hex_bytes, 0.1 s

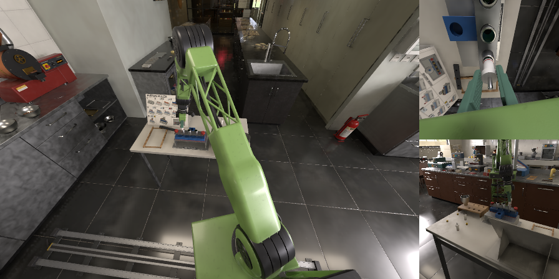R -221 725 845, -16 99 -3, 16 0 -99, 28. Base. Camera 938, 0 72 69, 100 0 0

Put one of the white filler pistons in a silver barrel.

800800800800800800D7D800800800
